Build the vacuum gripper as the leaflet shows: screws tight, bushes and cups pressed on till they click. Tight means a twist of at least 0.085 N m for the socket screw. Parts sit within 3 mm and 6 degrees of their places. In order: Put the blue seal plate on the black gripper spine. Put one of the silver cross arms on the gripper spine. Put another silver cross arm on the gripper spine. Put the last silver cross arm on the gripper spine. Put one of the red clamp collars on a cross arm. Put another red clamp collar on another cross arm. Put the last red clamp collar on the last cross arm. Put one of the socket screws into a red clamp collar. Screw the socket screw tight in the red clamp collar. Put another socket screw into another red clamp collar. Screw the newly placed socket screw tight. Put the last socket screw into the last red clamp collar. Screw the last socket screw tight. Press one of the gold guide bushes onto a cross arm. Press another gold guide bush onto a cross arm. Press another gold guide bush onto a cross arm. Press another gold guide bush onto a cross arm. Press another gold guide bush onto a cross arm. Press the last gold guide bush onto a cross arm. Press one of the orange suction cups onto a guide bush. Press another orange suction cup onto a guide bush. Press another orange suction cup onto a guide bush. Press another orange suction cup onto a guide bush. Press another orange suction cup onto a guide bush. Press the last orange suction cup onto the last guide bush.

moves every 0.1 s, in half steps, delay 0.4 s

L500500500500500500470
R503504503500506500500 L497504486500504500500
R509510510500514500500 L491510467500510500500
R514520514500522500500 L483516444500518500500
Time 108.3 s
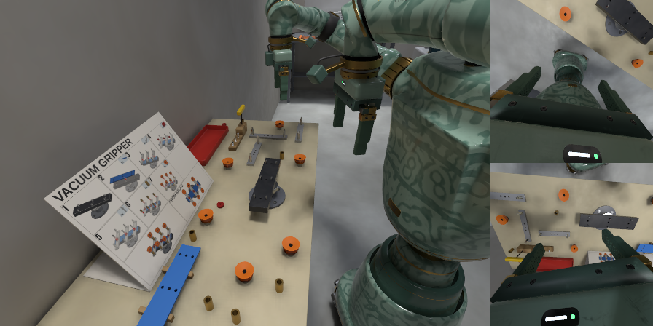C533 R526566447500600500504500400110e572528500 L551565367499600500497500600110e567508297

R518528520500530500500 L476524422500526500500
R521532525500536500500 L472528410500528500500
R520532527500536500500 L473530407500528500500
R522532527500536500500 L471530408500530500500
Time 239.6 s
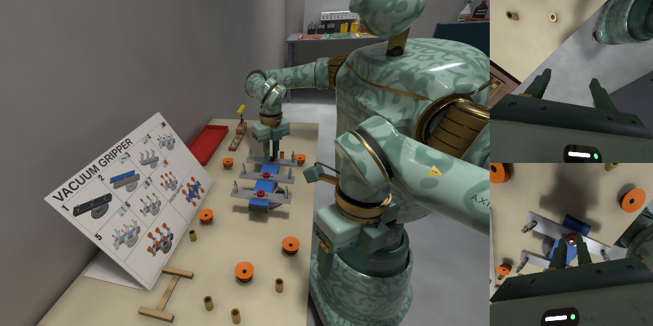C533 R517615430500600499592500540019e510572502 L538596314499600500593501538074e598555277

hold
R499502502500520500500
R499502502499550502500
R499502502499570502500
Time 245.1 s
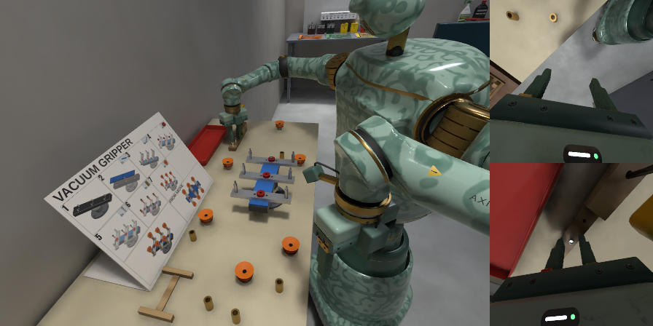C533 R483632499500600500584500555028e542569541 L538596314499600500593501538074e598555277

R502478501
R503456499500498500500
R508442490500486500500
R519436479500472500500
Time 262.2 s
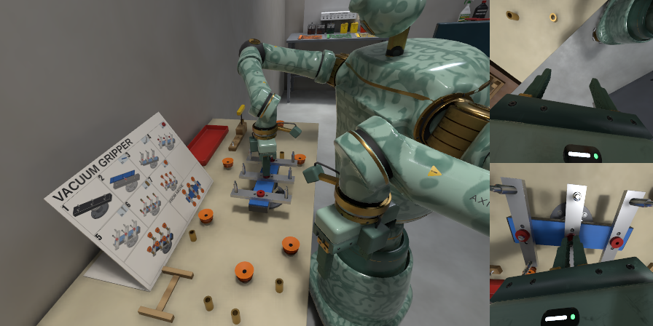C533 R512615409500600499506499400008e506542480 L538596314499600500593501538074e598555277

R501500503500584500500
R502500501500602500500
R502500501500604500500
R502500501500604500500
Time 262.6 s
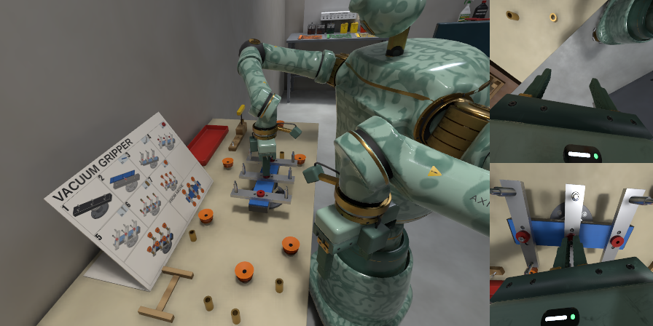C533 R512615409500600500499500400008e506542480 L538596314499600500593501538074e598555277

R502500501498604499500
R502500501498604499500
R502500501500604500500
R502500501500604500500
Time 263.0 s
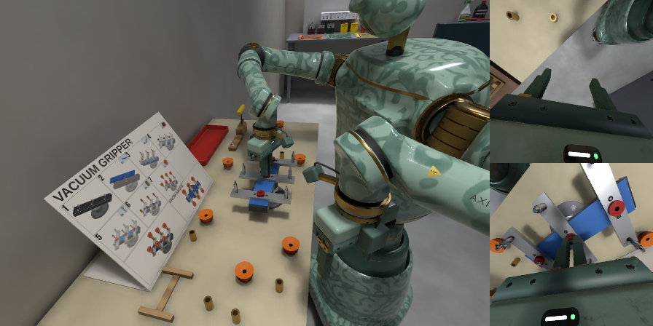C533 R512615409500600500430500429008e506545480 L538596314499600500593501538074e598555277

R502500501500604500500
R502500501500604500500
R502500501499604502500e497532501
R502500501499604502500
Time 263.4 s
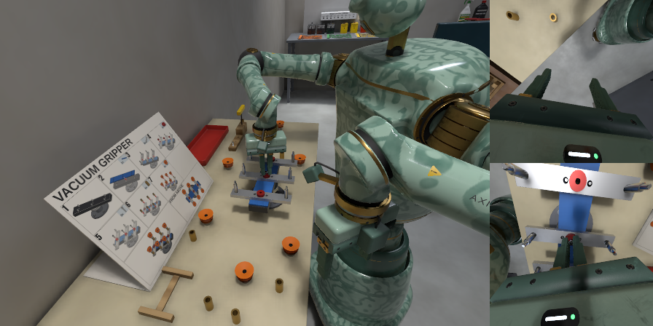C533 R512615409500600500400500502008e505549481 L538596314499600500593501538074e598555277

R502500501498604499500
R502500501498604499500
R502500501500604500500
R501500503500604500500
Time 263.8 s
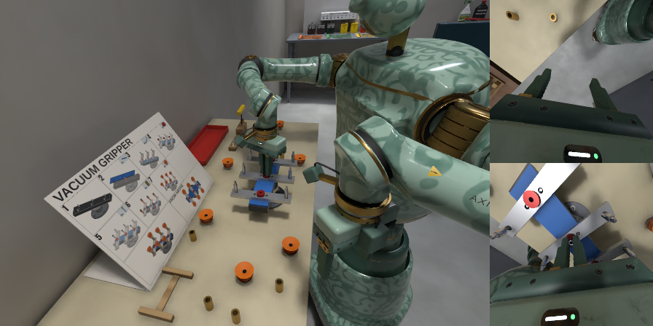C533 R512615409500600500432500573008e505554481 L538596314499600500593501538074e598555277

R501500503500604500500
R501500503500604500500
R502500501500604500500
R502502501500604500500
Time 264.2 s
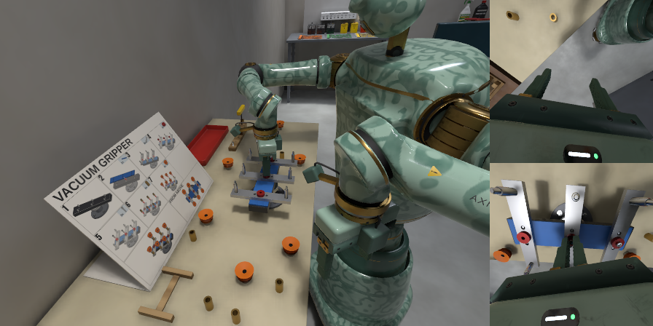C533 R512615409500600500506500600008e504560481 L538596314499600500593501538074e598555277

R501502503497604501500
R501502503497604501500
R501502503500604500500
R501502503501604498500
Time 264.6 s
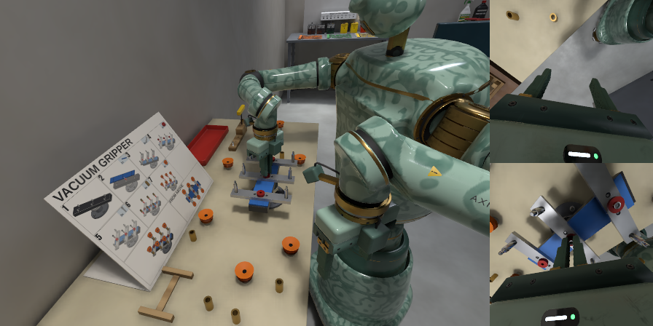C533 R512615409500600500576500565008e505566481 L538596314499600500593501538074e598555277

R502502501498596499500
R502502501500560500500
hold
hold
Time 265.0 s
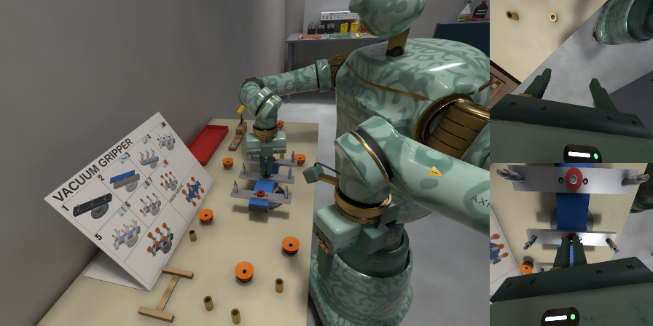C533 R512615409500600500600500490008e505573480 L538596314499600500593501538074e598555277

hold
R501502503500500500511
hold
hold
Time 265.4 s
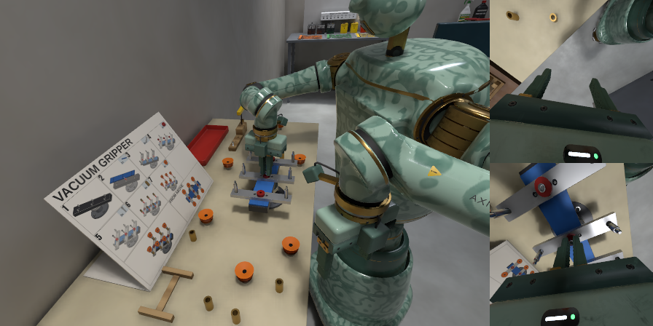C533 R512615409500600500589500455008e506577479 L538596314499600500593501538074e598555277

hold
R500498500500490500500
R500498500500476500500
R502498501500452500500e497492501
R502498501500422500500
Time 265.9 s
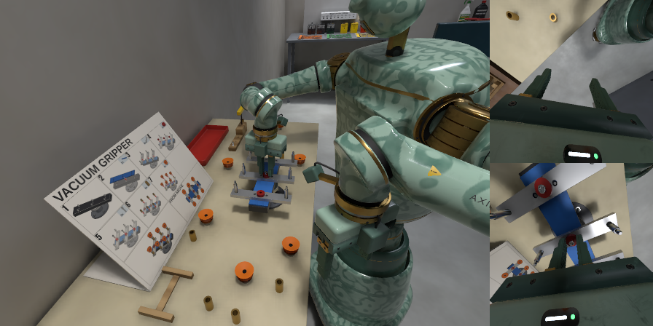C533 R512615409500600500589500455019e506577480 L538596314499600500593501538074e598555277

R500498500500404500500
R500498500500398500500
R502500501501398498500
R502500501502400501500
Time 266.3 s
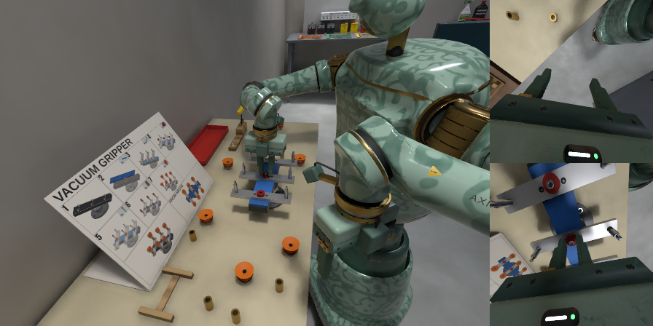C533 R512615409500600500596500473019e506576480 L538596314499600500593501538074e598555277

R500498500500400500500
R500498500500398500500
R502498501500398500500
R502498501500400500500
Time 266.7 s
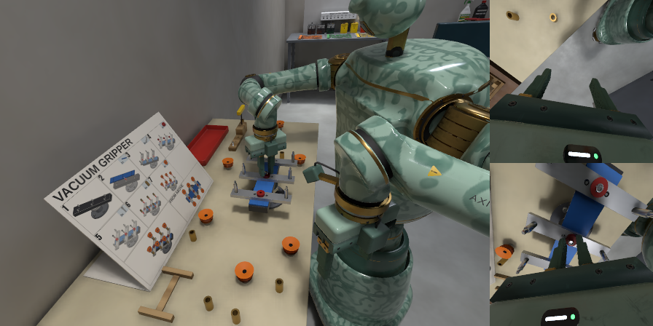C533 R512615409501600500588500548019e505569481 L538596314499600500593501538074e598555277

R500498500500400500500
R500498500500398500500
R500500500500398500500
R502500501500400500500
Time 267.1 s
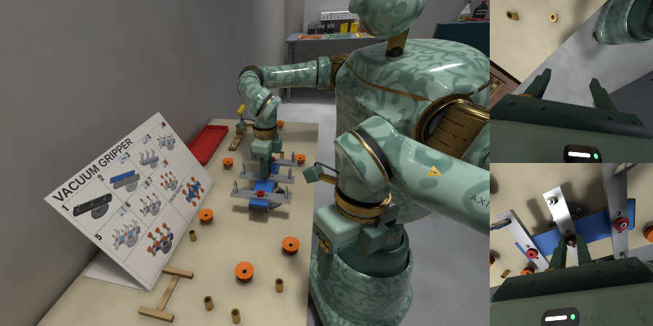C533 R512615409500600500528500596019e504562481 L538596314499600500593501538074e598555277

R502498501500400500500e502482501
R500498500500398500500
R499498502500398500500
R500498500500400500500
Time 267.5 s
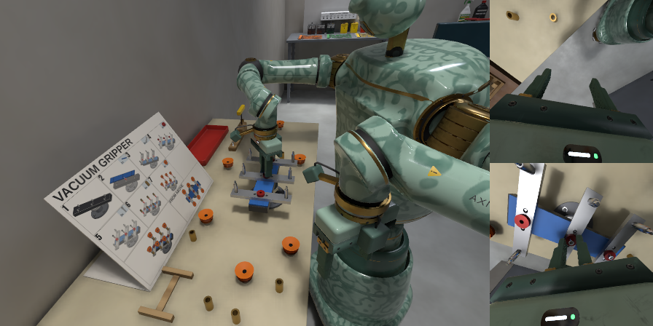C533 R512615409500600500452500588019e504556481 L538596314499600500593501538074e598555277

R502500501500400500500
R502498501500398500500
R500498500500398500500
R500498500500400500500
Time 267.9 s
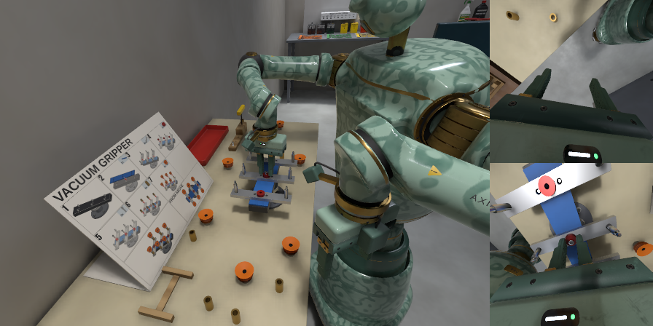C533 R512615409500600500404500529019e505551481 L538596314499600500593501538074e598555277

R500500500502400501500
R500500500502398501500
R502498501501398498500
R502498501500398500500
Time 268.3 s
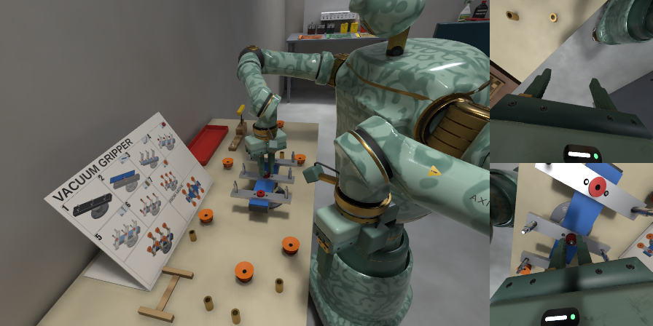C533 R512615409500600500412500453019e505546481 L538596314499600500593501538074e598555277

R502498501500422500500
R500500500500464500500
R500500500
hold
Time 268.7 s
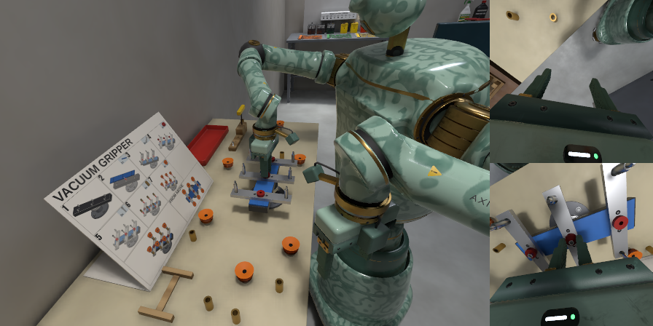C533 R512615409500600500471500404019e506542479 L538596314499600500593501538074e598555277

hold
R502498501500502500481
hold
hold
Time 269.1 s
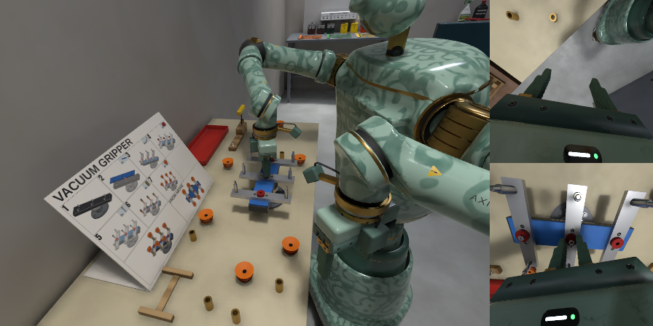C533 R512615409500600500506500400019e507541479 L538596314499600500593501538074e598555277

hold
R501500503500524500500
R501500503500566500500
R501500503500594500500e495522507
R501500503500604500500
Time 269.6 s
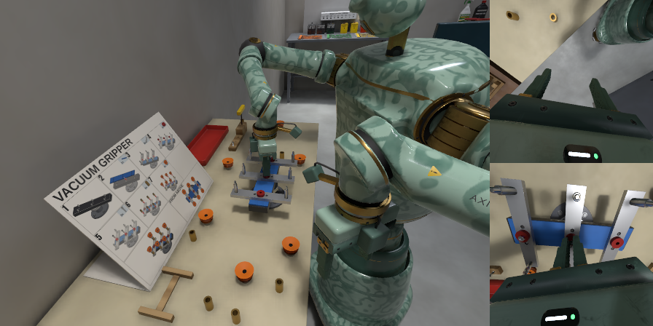C533 R512615409500600500506500400008e507541479 L538596314499600500593501538074e598555277

R501500503500606500500
R501500503498604499500
R501500503498604499500
R501500503500606500500
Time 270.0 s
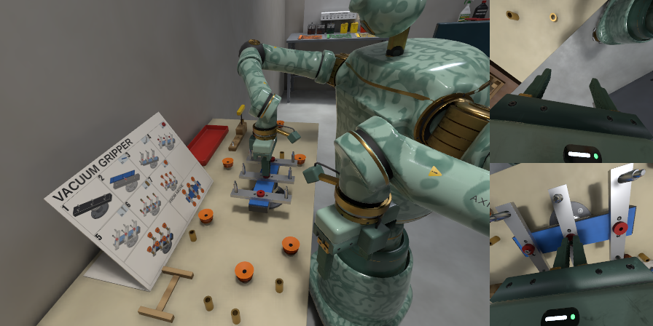C533 R512615409500600500464500407008e506543480 L538596314499600500593501538074e598555277

R501500503500606500500
R501500503500604500500
R501500503500604500500
R501500503500604500500
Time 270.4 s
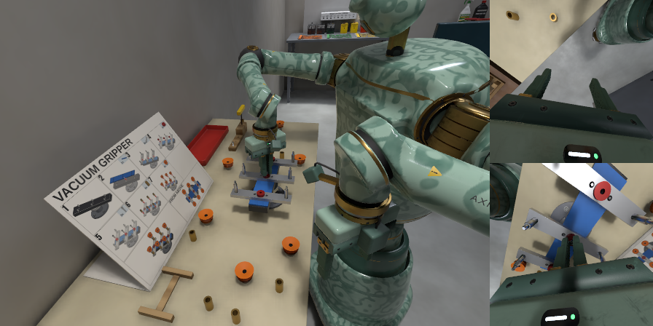C533 R512615409500600500408500462008e505548481 L538596314499600500593501538074e598555277

R501500503500606500500
R501500503500606500500
R501500503500604500500
R501500503500604500500
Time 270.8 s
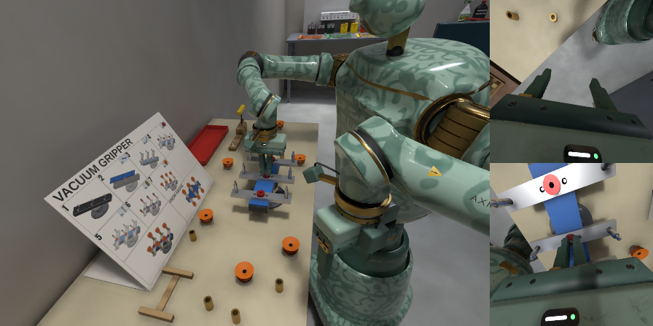C533 R512615409500600500408500540008e505552481 L538596314499600500593501538074e598555277

R501500503500604500500
R502500501500604500500
R502500501500604500500e500538500
R502500501499604502500
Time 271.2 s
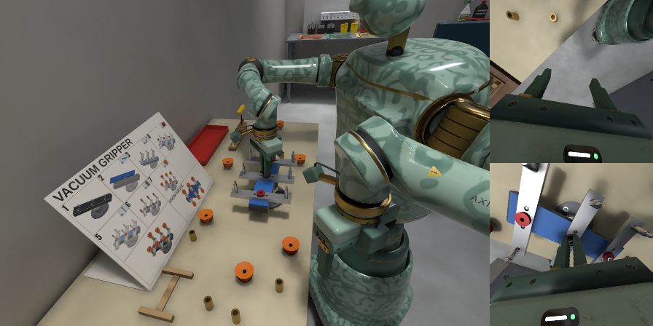C533 R512615409500600500466500594008e504557481 L538596314499600500593501538074e598555277

R502500501497604501500
R502500501498604499500
R502500501498604499500
R502502501500604500500
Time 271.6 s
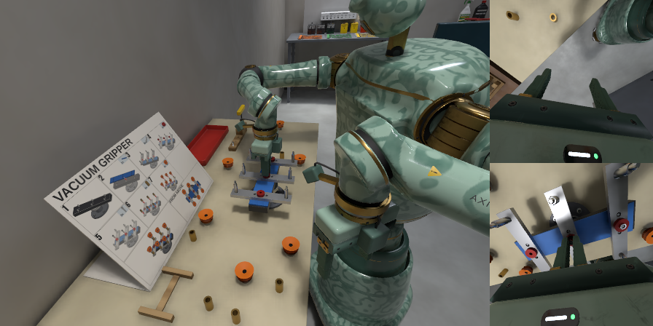C533 R512615409500600500544500590008e504564481 L538596314499600500593501538074e598555277

R502502501500604500500
R502502501498604499500
R502502501498580499500
R502502501500536500500
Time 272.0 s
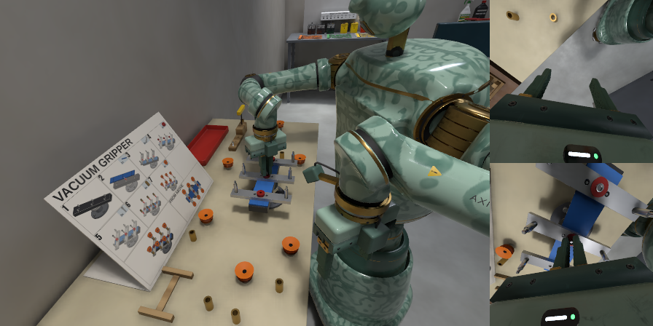C533 R512615409500600500595500530008e505571481 L538596314499600500593501538074e598555277

R502502501500508500500
hold
hold
R502502501500498500511
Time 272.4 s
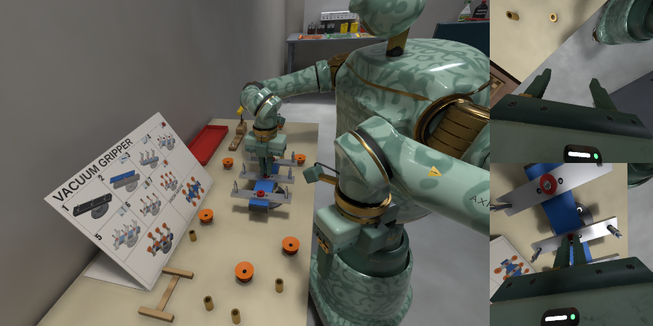C533 R512615409500600500591500458008e506577480 L538596314499600500593501538074e598555277

hold
hold
hold
R500500500500490500500
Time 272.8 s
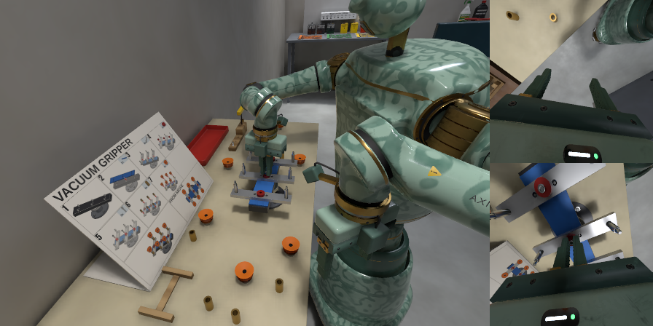C533 R512615409500600500589500454008e506577480 L538596314499600500593501538074e598555277

R500498500500476500500
R500498500500452500500
R501498503500422500500
R501500503500404500500
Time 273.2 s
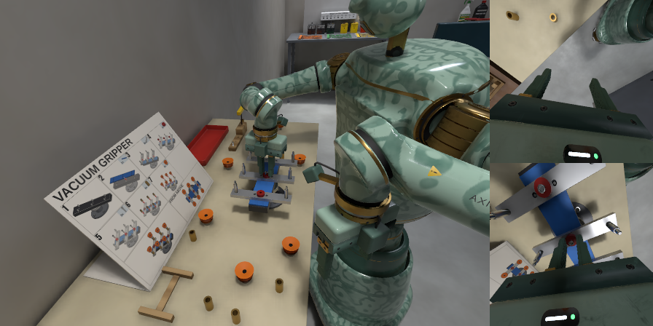C533 R512615409500600500590500456019e506577480 L538596314499600500593501538074e598555277

R500500500500398500500
R500498500500398500500
R500498500502400501500
R502498501502400501500
